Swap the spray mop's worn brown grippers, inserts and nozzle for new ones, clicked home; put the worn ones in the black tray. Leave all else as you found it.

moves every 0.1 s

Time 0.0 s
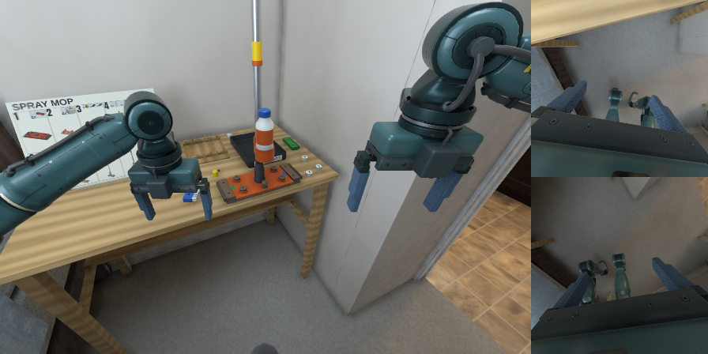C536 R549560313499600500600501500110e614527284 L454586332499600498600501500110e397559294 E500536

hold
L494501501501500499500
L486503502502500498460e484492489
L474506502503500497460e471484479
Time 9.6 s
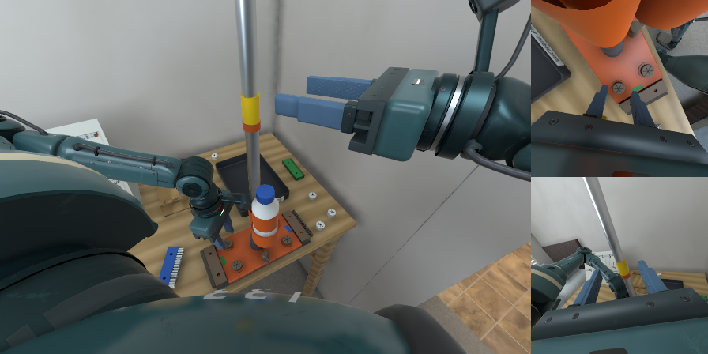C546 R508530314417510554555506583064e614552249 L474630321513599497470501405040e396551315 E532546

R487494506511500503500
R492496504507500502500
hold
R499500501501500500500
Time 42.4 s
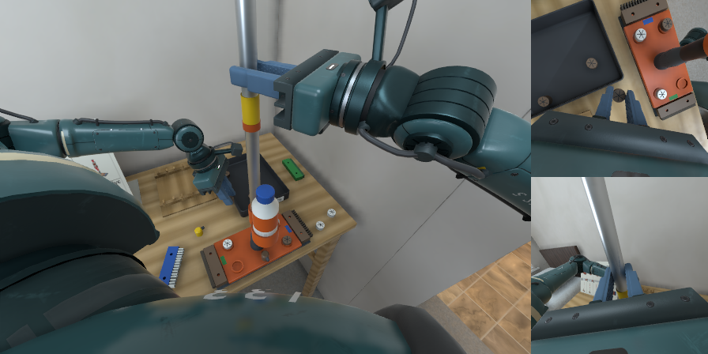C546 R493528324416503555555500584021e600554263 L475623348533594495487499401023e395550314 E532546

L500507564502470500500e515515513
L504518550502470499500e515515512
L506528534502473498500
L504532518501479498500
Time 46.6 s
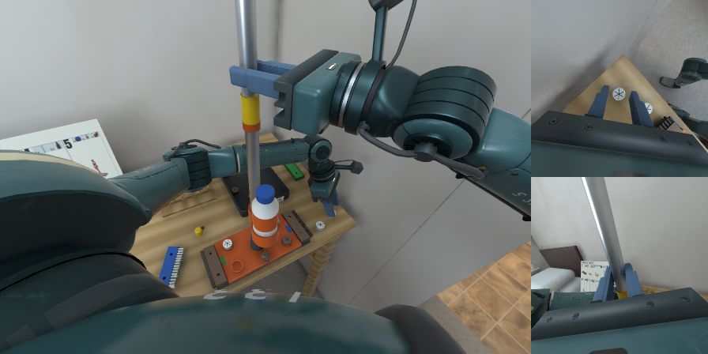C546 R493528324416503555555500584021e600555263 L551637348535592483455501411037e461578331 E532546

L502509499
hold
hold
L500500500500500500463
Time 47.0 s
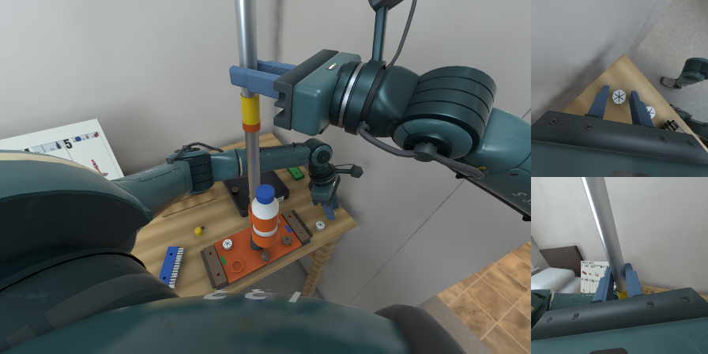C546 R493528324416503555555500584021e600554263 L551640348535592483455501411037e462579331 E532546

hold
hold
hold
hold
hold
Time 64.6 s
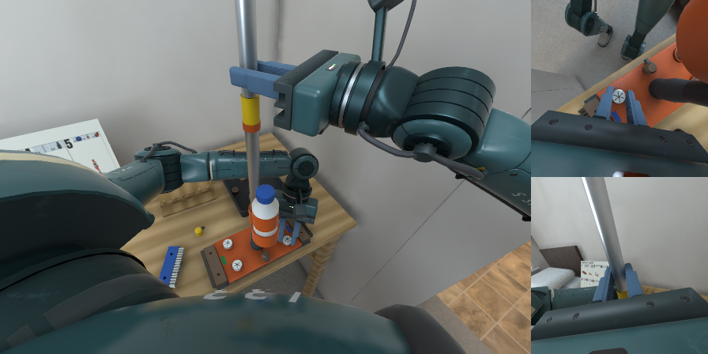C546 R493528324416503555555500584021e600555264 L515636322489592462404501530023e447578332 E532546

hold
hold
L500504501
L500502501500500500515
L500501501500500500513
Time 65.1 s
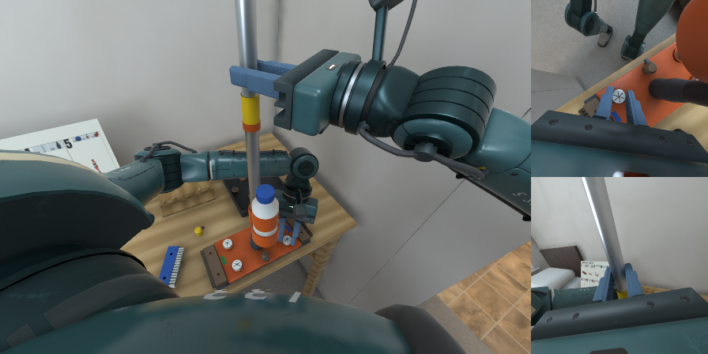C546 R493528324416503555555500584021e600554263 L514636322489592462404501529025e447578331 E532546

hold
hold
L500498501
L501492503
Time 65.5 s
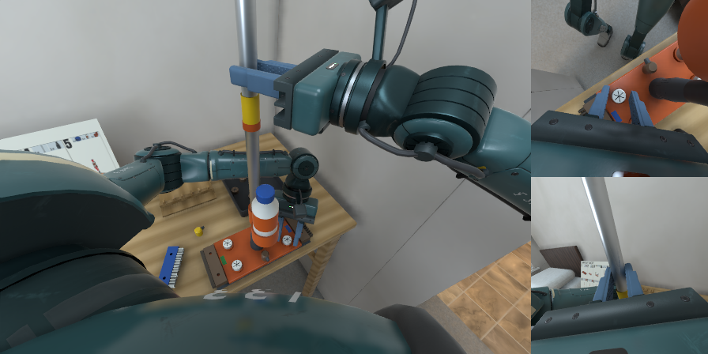C546 R493528324416503555555500584021e600554263 L514636322489592462404501529036e447578331 E532546

L501484507
L499480516503504498500
L497480527505510497540
L495485536509518494540
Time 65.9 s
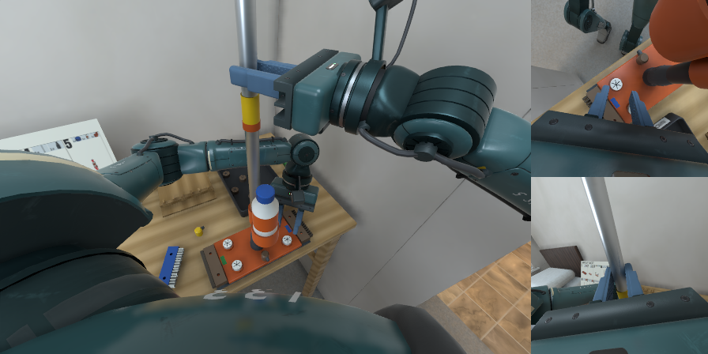C546 R493528324416503555555500584021e600554263 L514628329489594466407502536041e446574334 E532546

L496491540512525491540
L501496530513529489540
L509500516512530489540
L515506503510529490540
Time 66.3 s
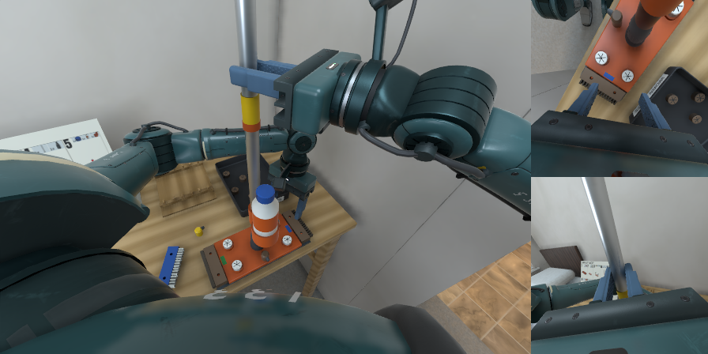C546 R493528324416503555555500584021e600554263 L514625340493599485425505566072e444570335 E532546

L518512494507525491533
L515515488505518494500e504503499
L511514488505511496500
L507510491504506498500
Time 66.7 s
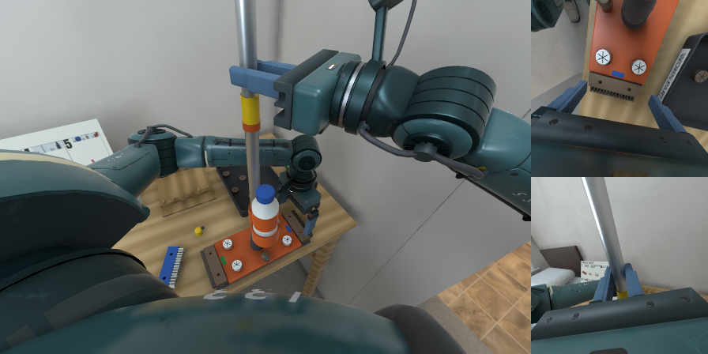C546 R493528324416503555555500584021e600554263 L521631337501600497452503588110e446571335 E532546

L504507493503503499500
L502503497
hold
hold
hold
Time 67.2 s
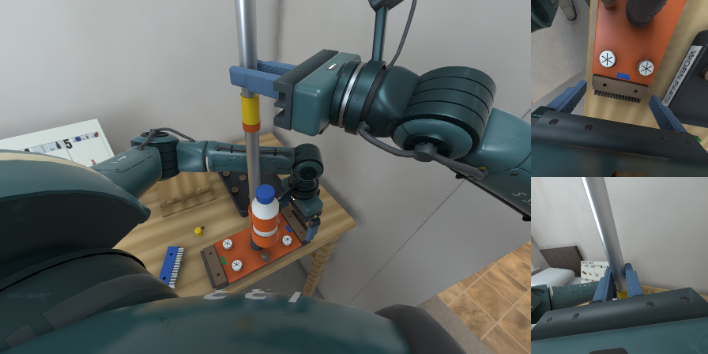C546 R493528324416503555555500584021e600554263 L522633335502600500454501589110e446572334 E532546

hold
L499508501
L499516502500499501500
L499518501
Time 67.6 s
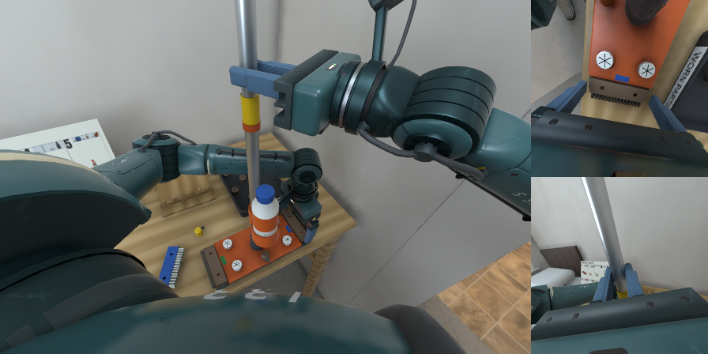C546 R493528324416503555555500584021e600554263 L522637336501600500453501588110e446573334 E532546

L500515500
L500509500
hold
hold
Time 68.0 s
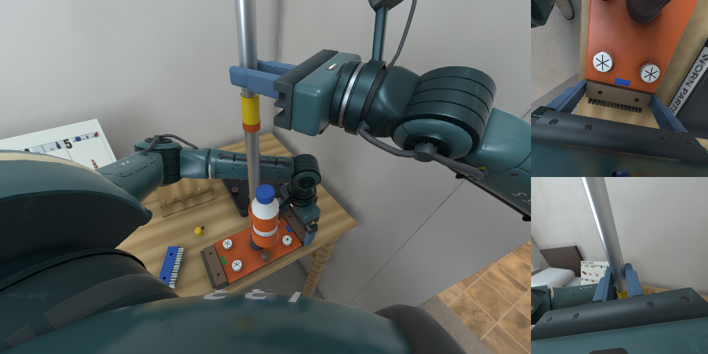C546 R493528324416503555555500584021e600554263 L522640336501600500453501588110e447575333 E532546

L500500500500500500460
L500500500500500500460
L500500500500500500460
L500500501500500500490
L500500501500500500490
L500500501500500500490
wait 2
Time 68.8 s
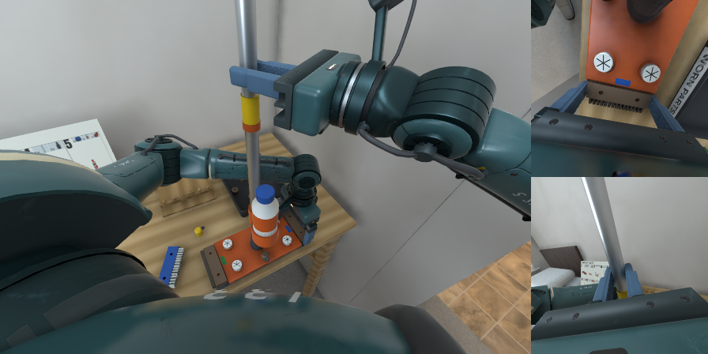C546 R493528324416503555555500584021e600555263 L522640336501600500453501588103e447575333 E532546

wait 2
L500494501
L499488501
L499483501
L498482504
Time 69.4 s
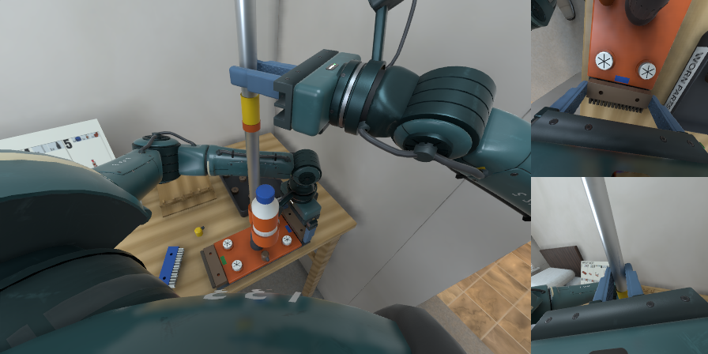C546 R493528324416503555555500584021e600554263 L521636336501600500453501588103e446573334 E532546

L495479514501498499500
L490478526501496497500
L482478539503494494500
L475481548505492492500
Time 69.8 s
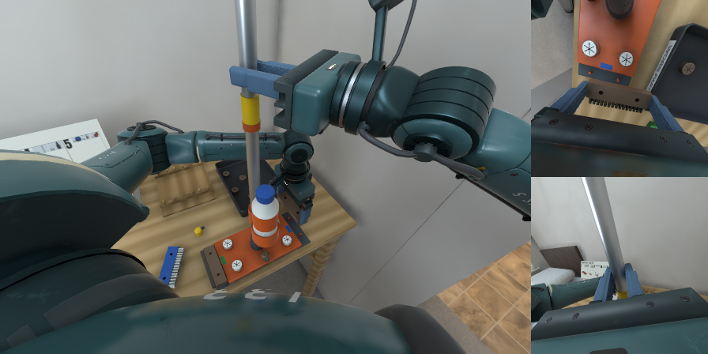C546 R493528324416503555555500584021e600554263 L517627346506600502449501586103e440568335 E532546

L471487551508490489500
L469494553510489486500
L467506551512489485500
L467517549514489485500
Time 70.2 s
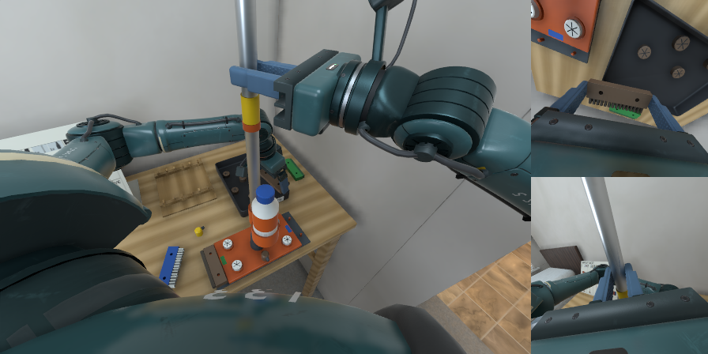C546 R493528324416503555555500584021e600554263 L504624369523596518436501577103e422564331 E532546

L471526541515489486500
L474529534514490487500
L480525524510493489500
L486518516507496492500
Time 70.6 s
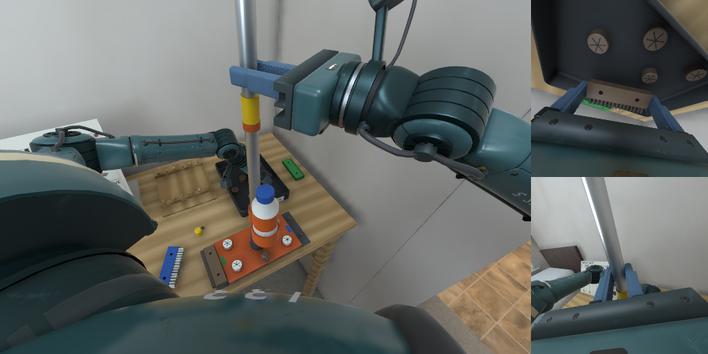C546 R493528324416503555555500584021e600554263 L493634383536585539426500568103e412565324 E532546

L494510508504498496500
L499504503
hold
hold
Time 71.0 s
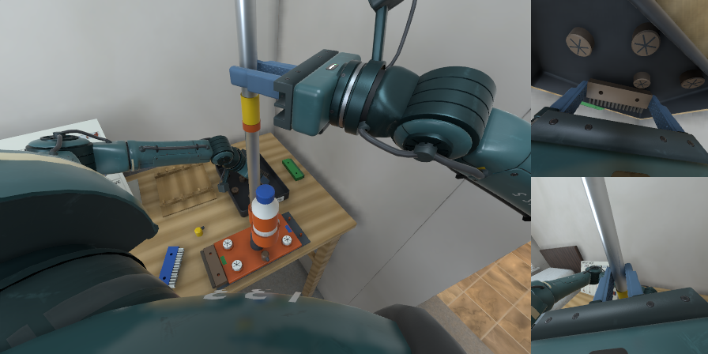C546 R493528324416503555555500584021e600554263 L491637386538582543425501566103e411566323 E532546

L500501499
hold
L500501500500500500514
hold
L500500500
hold
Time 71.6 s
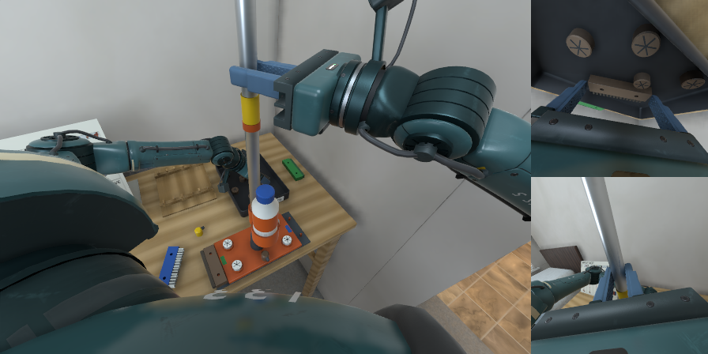C546 R493528324416503555555500584021e600554263 L491637386538582543425501566110e411566323 E532546

L499494499
L497484498
L492476494497495500500
L484475487492487500500
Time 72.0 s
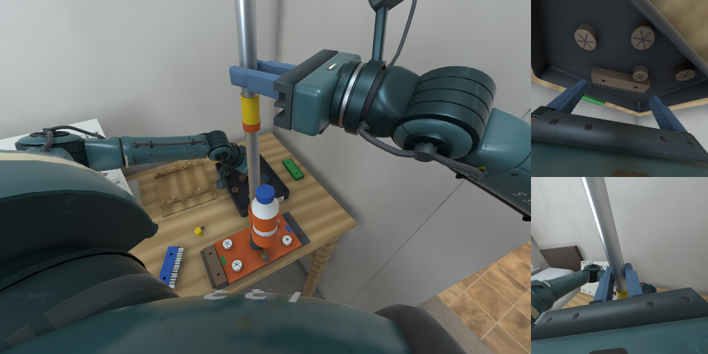C546 R493528324416503555555500584021e600554263 L490632385538582543425501566110e409563323 E532546

L477479482487478500500
L473486479483471501500
L473492478482467502500
L474496475484465503500
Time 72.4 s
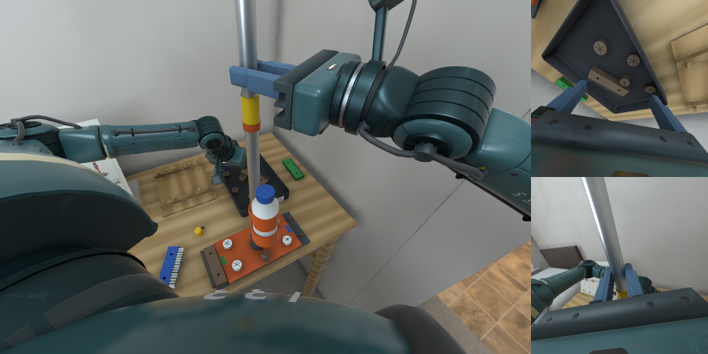C546 R493528324416503555555500584021e600554263 L479624376521591534405511529110e404558321 E532546

L475498473486464505500
L475501470487464506500
L475502468489464507500
L475502467491463508500
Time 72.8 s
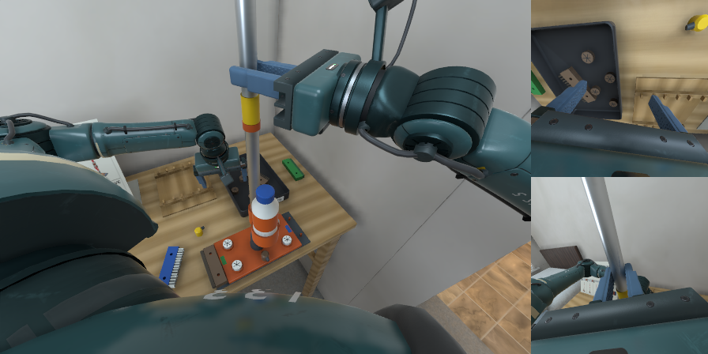C546 R493528324416503555555500584021e600554263 L468624364498597522403504475110e402557320 E532546

L476502466494463509500
L476503464496463510500
L475504461497463511500
L473505458499463510500
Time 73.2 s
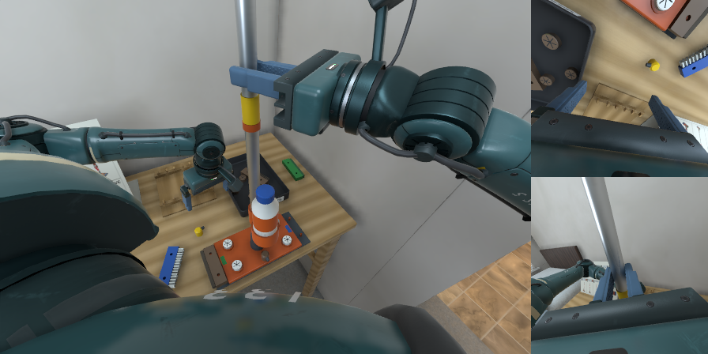C546 R493528324416503555555500584021e600554263 L459625351479597511426491434110e401557319 E532546

L471507452501463509500
L468509447502463506500
L469511445503466502500
L474513445505471498500
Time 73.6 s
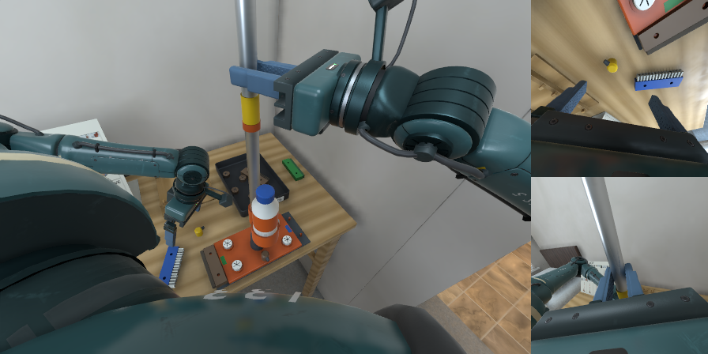C546 R493528324416503555555500584021e600554263 L444629327467594497477488403110e394550312 E532546

L482512451506478495500
L491509462506485493500
L497506474506492494500
L500504483504496496500
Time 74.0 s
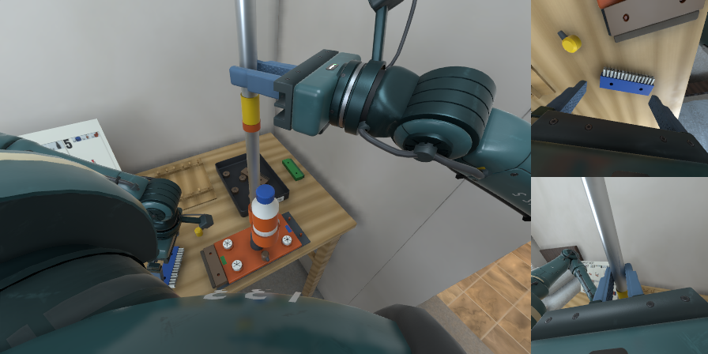C546 R493528324416503555555500584021e600554263 L439633310475597499500499400110e389539307 E532546

L500502490502498497500
L500501496
hold
hold
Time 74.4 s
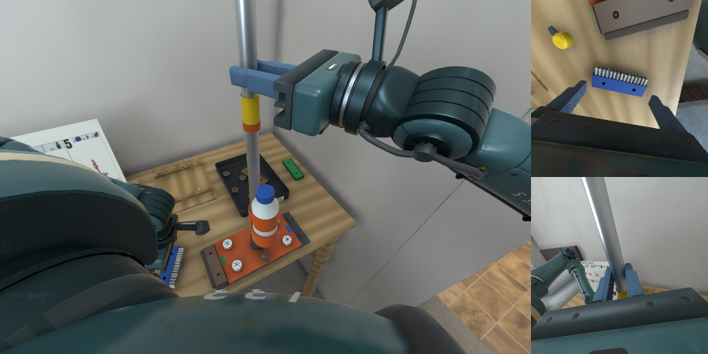C546 R493528324416503555555500584021e600554263 L439633307478598500502501400110e388538306 E532546

hold
hold
L500508501
L500516501
L499518501
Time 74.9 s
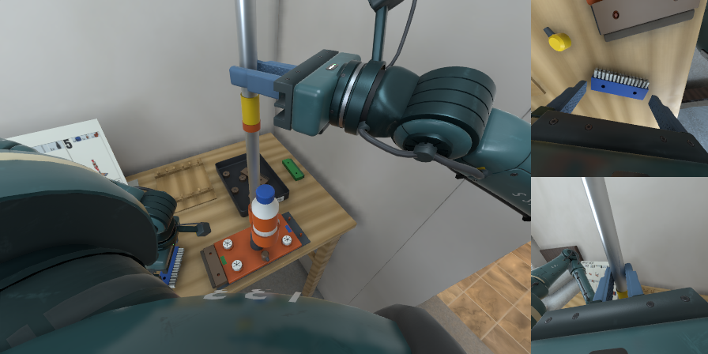C546 R493528324416503555555500584021e600555263 L439636307478597500502501400110e389540307 E532546

L498515500
L498509500
hold
hold
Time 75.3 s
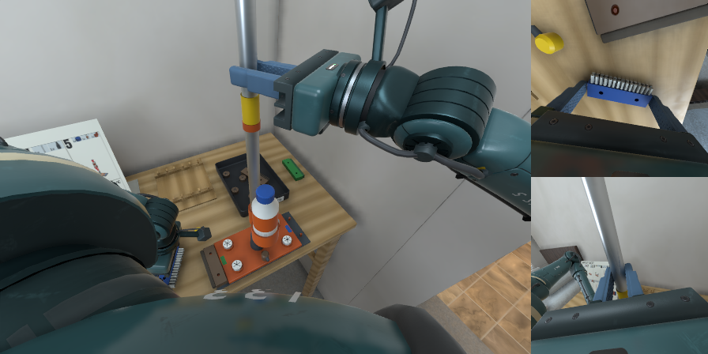C546 R493528324416503555555500584021e600554263 L438641307478598500502501400110e389543307 E532546

L500500500500500500460
L500500500500500500460
L500500500500500500460
L500500500500500500490
L500500500500500500490
L500500500500501500490
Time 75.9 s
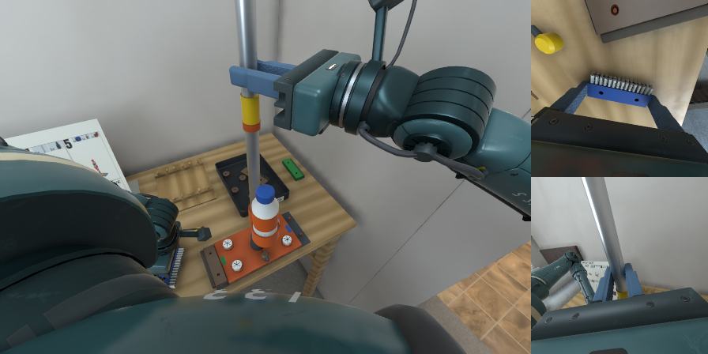C546 R493528324416503555555500584021e600554263 L438641307478598500502501400103e389543307 E532546

hold
hold
hold
hold
L501491501
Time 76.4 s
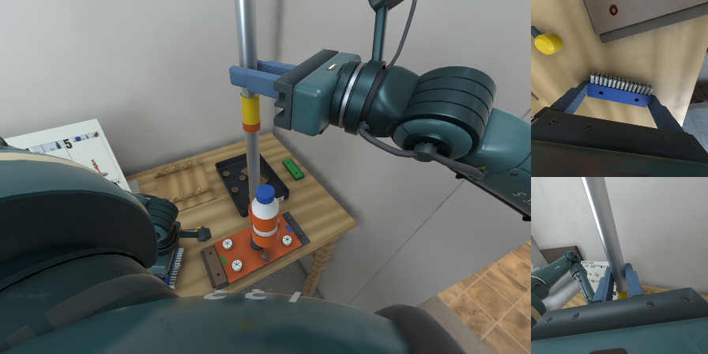C546 R493528324416503555555500584021e600554263 L438640307478598500501501400103e389543307 E532546

L501482505500499501500
L500477516498498502500
L502475529496498501500
L505474539496497501500
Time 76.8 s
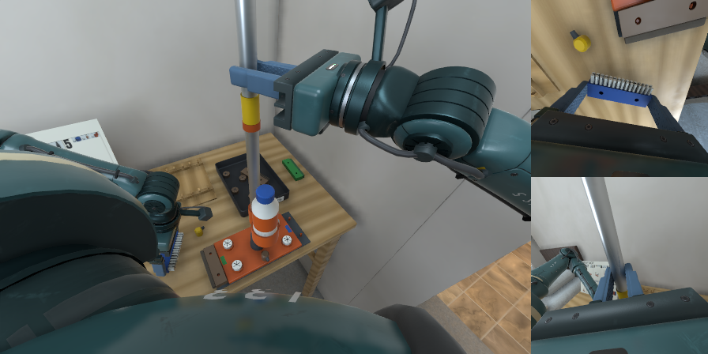C546 R493528324416503555555500584021e600555263 L439630316476597496504497400103e388538306 E532546

L511474544
L521475544500499499500
L530476541502500498500
L538478538503501497500e519528522
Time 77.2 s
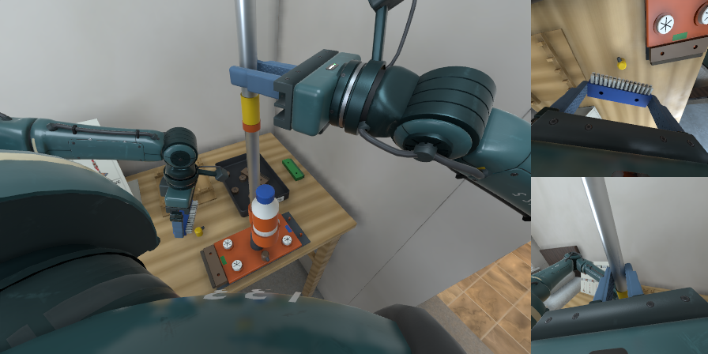C546 R493528324416503555555500584021e600555263 L449619334478597496505497400103e391544310 E532546

L541481536503502498500e526530526
L540486529
L536491520502501500500
L528494513502502501500
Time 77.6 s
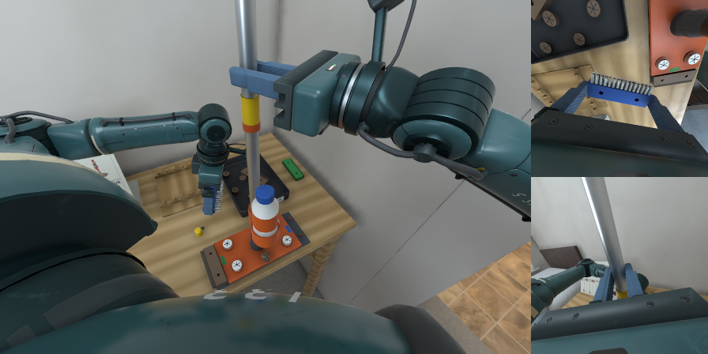C546 R493528324416503555555500584021e600555263 L465614345479598499503500400103e403557321 E532546

L519496508502502502500
L509499503
L503500501
hold
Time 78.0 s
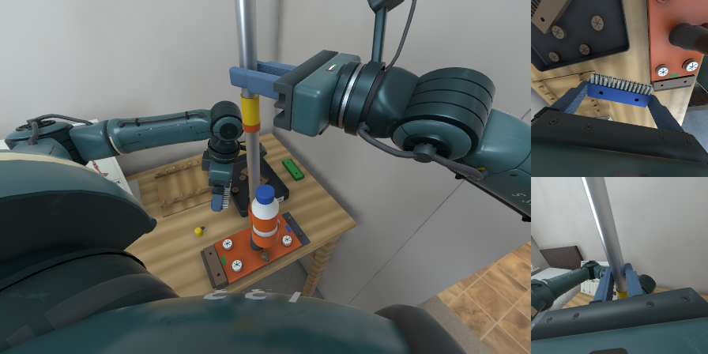C546 R493528324416503555555500584021e600555263 L469613346477597501501501400103e409560324 E532546

hold
hold
Le499492502
Le499485504
Le500482505
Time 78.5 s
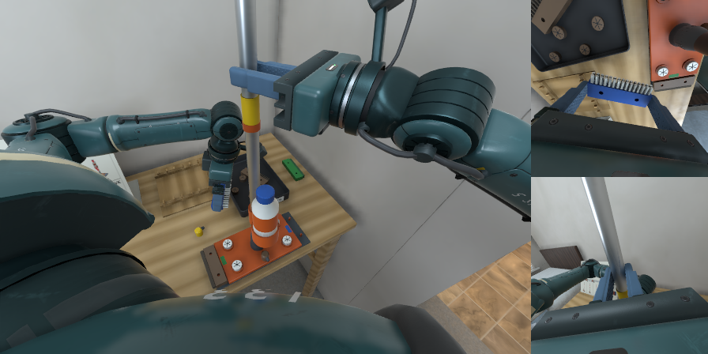C546 R493528324416503555555500584021e600555263 L469613346477597501501501400103e409557325 E532546

Le500484504
Le499485503
Le500485503
Le502483504
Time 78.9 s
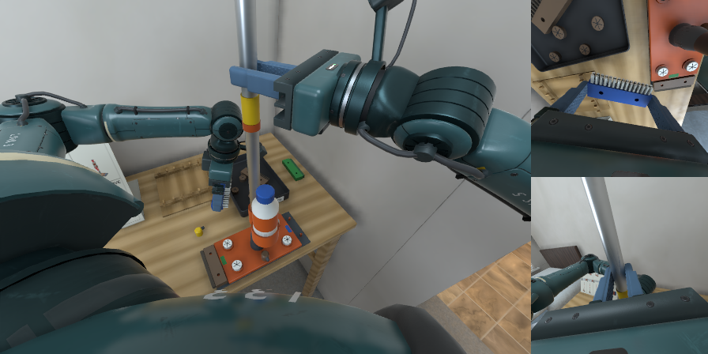C546 R493528324416503555555500584021e600555263 L469613346477597501501501400103e409550327 E532546

Le501485503
Le502486503
Le502485503
Le502484503
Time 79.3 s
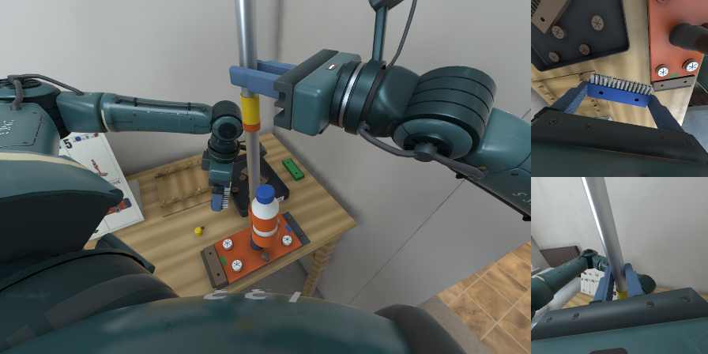C546 R493528324416503555555500584021e600554263 L469613346477597501501501400103e409544328 E532546

Le503485503
hold
Le501495502
hold
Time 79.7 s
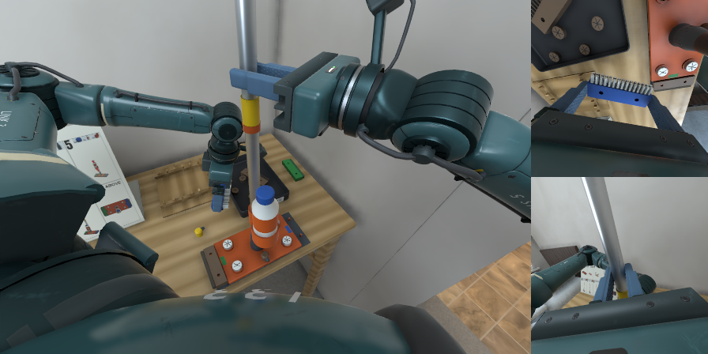C546 R493528324416503555555500584021e600555263 L469614346477597501501501400103e410540329 E532546

hold
hold
L507496507499497500500
L516494515499493499500
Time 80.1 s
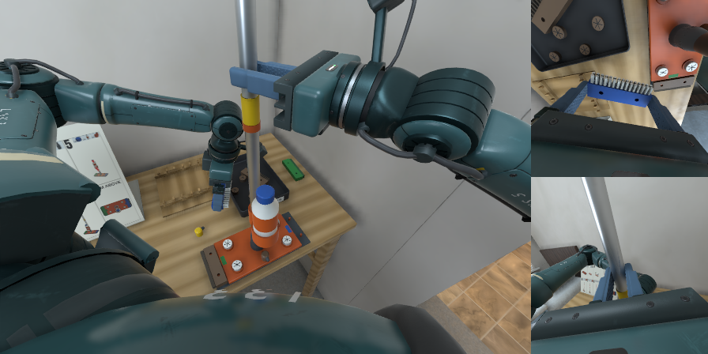C546 R493528324416503555555500584021e600555263 L470613347478597500503501400103e411539330 E532546

L532496519500488499500
L545502516500484500500
L556511505500484500500e554503523
L560520492500485500500e558506519
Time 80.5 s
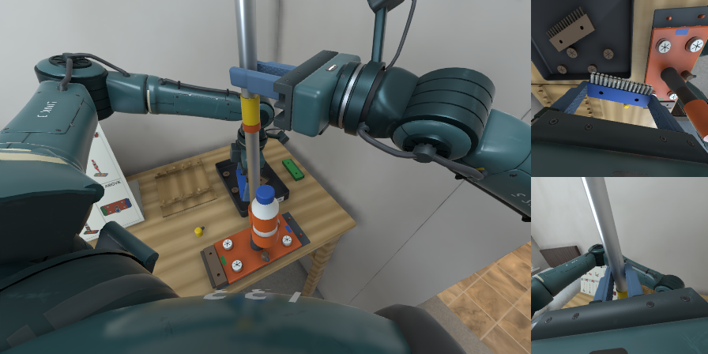C546 R492528324416503555555500584021e600555263 L487614352478597495523500403103e429540338 E532546

L559526483501486500500
L555529479500488500500
L549531476500491500500
L541531475500493500500
